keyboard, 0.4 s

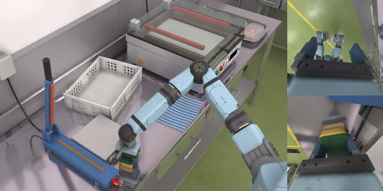R -59 1200 925, 0 100 0, -94 -1 35, 55. L -30 1001 435, 0 100 0, -15 0 99, 94. Camera 2071, 1 66 75, 100 -1 0

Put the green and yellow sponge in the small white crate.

R> d4 r33 w1 x4
